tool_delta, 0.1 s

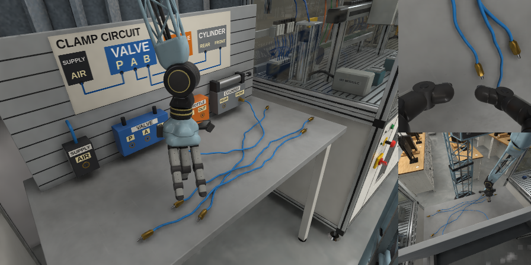R -90 464 562, -13 98 -13, 34 -8 -94, 26, tips 0 -26 158, 30 125 157, 0 24 160, -30 125 156. Base. Camera 555, -3 51 86, 100 6 0

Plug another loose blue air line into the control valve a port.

R502526519496502484501t500501500i500500500m500501500r500501499 B500500500
